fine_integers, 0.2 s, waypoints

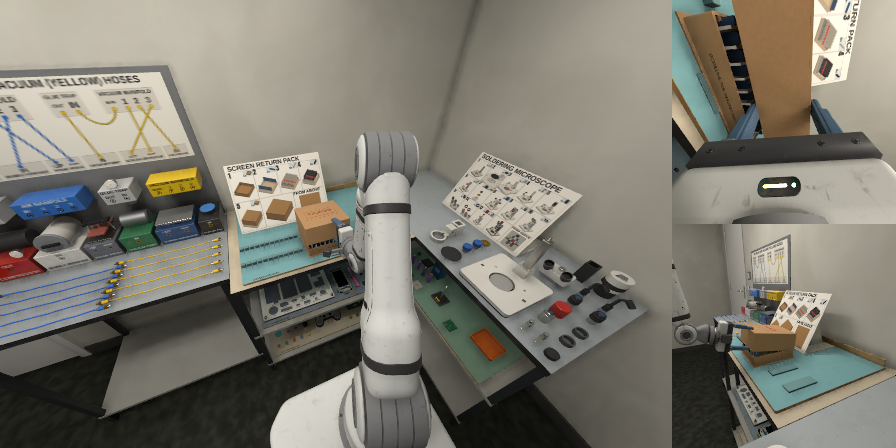R 610 -125 115, 97 0 -25, 25 0 97, 73. Base. Head -22 40. Camera 3 118 695, 71 -29 -64, -37 -93 0
61010,-12501,11535,13907,13949,10819,7333,0,0,0,-3825,6977

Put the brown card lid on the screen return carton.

60724,-12480,11239,14182,14165,10671,7101,-1,0,0,-3820,6978
